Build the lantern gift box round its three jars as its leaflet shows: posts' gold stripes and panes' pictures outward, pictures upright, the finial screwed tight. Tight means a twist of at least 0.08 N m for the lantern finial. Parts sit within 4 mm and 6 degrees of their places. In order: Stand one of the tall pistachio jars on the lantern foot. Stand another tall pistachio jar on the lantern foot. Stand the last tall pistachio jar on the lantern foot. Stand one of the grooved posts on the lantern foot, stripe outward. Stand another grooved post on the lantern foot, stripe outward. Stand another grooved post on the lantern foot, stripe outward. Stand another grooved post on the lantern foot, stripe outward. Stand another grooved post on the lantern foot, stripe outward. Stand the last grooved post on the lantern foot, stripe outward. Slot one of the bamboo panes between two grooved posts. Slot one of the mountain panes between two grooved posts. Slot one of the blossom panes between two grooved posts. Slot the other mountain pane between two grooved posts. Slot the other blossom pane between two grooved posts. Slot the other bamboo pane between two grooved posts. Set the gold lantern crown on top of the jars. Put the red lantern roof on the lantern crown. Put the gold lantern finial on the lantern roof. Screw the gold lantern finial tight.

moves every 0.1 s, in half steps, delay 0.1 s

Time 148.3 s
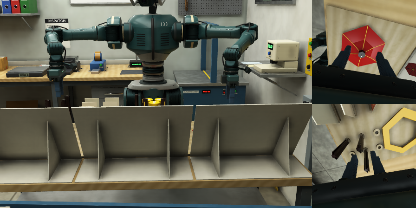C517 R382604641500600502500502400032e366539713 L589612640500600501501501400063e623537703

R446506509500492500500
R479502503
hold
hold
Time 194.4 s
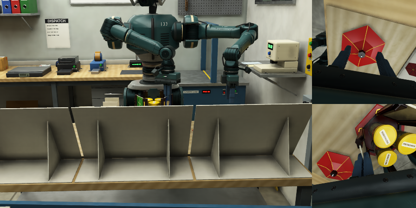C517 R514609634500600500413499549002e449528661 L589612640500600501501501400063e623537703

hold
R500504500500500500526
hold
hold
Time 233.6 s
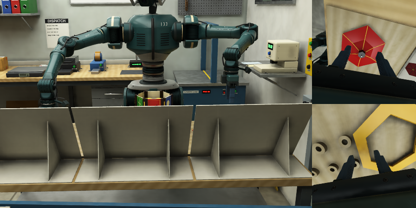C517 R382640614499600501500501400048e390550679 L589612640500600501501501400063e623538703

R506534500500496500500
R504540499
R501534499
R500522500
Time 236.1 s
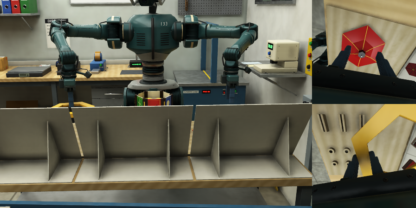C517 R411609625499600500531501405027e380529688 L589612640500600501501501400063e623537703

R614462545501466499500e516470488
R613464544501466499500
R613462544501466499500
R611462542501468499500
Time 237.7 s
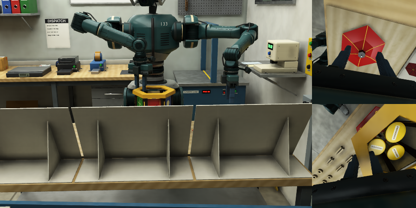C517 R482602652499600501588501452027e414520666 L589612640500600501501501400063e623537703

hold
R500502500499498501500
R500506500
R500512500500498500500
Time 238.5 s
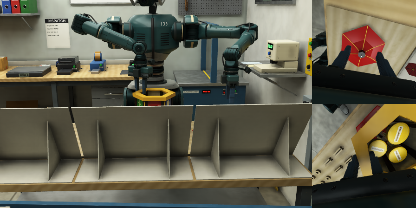C517 R482605652499600500588501453027e414522665 L589612640500600501501501400063e623537703

hold
hold
R500504500500500500523 L500500500500500500490
hold
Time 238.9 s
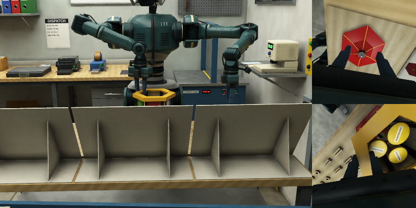C517 R482605652499600500588501453028e414523665 L589612640500600501501501400062e623537703

hold
hold
hold
hold
R500496500 L499502499
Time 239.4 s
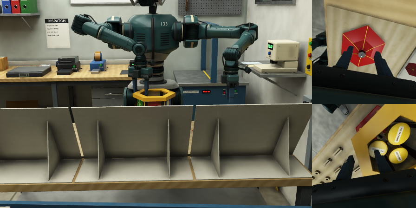C517 R482606652499600500588501453050e414523665 L589612640500600501501501400053e623537703

R500472500 L487512498
R499444499 L472526499
R493436495500506500500e491462514 L451548496
R485448489500514500500 L435564494
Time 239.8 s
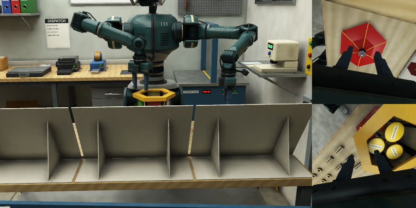C517 R482596652499600500587501452050e413518667 L583618639500600501501501400053e621539699

R465466473500532500500 L438562494
R444482456500552500500 L449550495500500500500
R425502444500572500500 L472526496
R410518436500584500500
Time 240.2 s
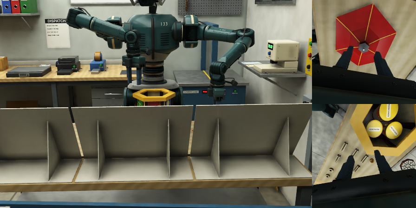C517 R473592645499600500570501429050e407516670 L573628638501600501501501400053e616543692

R406528432500588500500e457516520
R406534432500588500500e467514517
R409536432500586500500
R407538433499584501500
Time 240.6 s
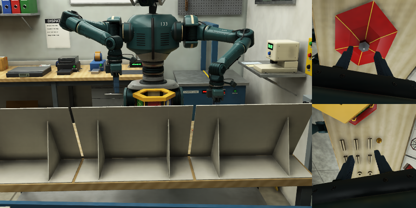C517 R453598631500600501512501401050e398519675 L573628638500600501501501400053e616544691

R408540435499584501500
R408540435499586501500
R410540433500586500500
R415536436500580500500
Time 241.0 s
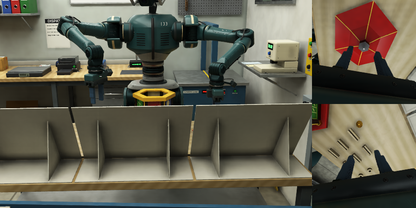C517 R433607617499600501450501413050e394525675 L573628638500600501501501400053e616544691

R429530448499566501500e512520489
R451520464499546501500
R477508480499524501500
R495502494
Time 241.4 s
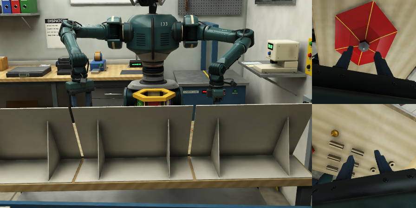C517 R419612607499600502417500444050e397531673 L573628638500600501501501400053e616544691

hold
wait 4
R501500499
hold
hold
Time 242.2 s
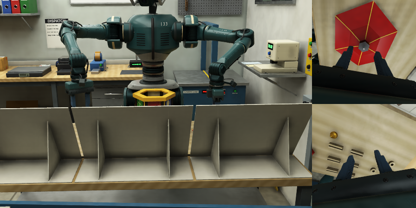C517 R419612607499600501417500444050e397531673 L573628638500600501501501400053e616544691

hold
L501520501
L503540503
L503550503501500501500
L501542501
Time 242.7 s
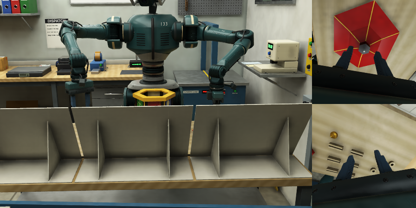C517 R419612607499600501417500444050e397531673 L573634639500600501501501400053e615547690

L501526501500500500500
hold
hold
hold
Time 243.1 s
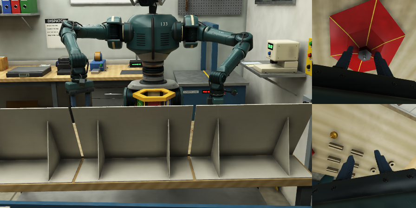C517 R419612607499600501417500444050e397531673 L573638639500600502501502400053e614548690

L500500500500500500460
L500500500500500500460
L500500500500500500460
L500500500500500500460
hold
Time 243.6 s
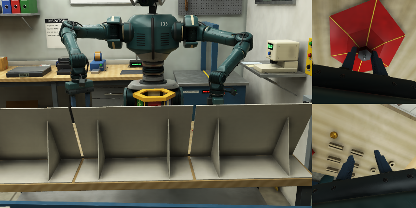C517 R419612607499600501417500444050e397531673 L573638639500600502501502400032e614548690

hold
L500482500e501486499
L500452500
L499416499
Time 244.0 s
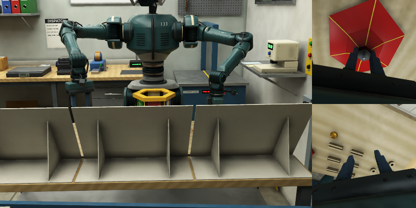C517 R419612607499600501417500444050e397531673 L573636639500600502501502400028e615545691

L500390500
L499378499
L496376498
L482386501e503454506
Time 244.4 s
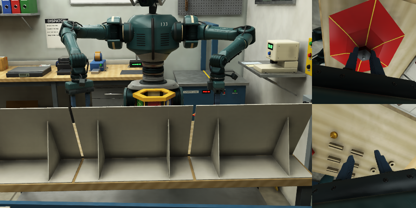C517 R419612607499600501417500444050e397531673 L573616639500600501501501400028e618539694

L462398502
L435412502
L409430504
L391448504
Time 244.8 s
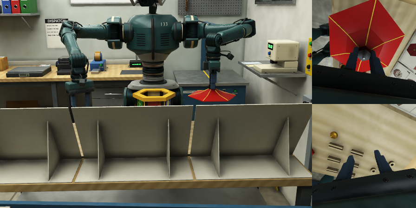C517 R419612607499600501417500444050e397531673 L563592639500600502501502400028e614529690

L382466507499500499500
L378476508e427474437
L379484507
L381490505
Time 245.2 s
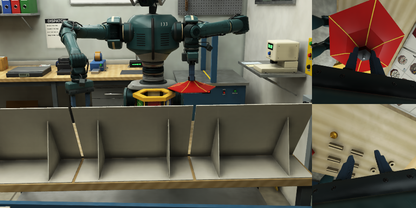C517 R419612607499600501417500444050e397531673 L540585640501600501501501400028e603525679

L381496508
L383500508500498500500
L391506507
L408512505
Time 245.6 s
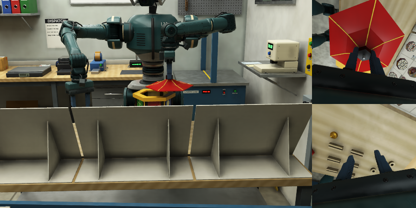C517 R419612607499600501417500444050e397531673 L515584642501600501502501400028e583523668

L438520503
L466518501
L487510501
hold
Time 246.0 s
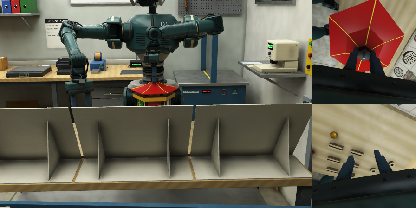C517 R419612607499600501417500444050e397530673 L499588643501600501502501400028e570525664

hold
hold
hold
L501504499499500501500
L501508499
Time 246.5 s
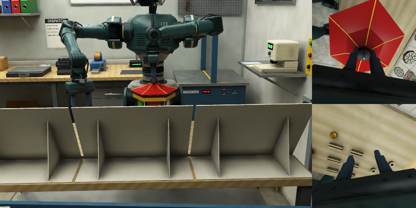C517 R419612607499600501417500444050e397531673 L499589643501600501502501400028e570526664

L501512499
L500514500501498501500
L500514500500494500500e500500500
L500512500500492500500
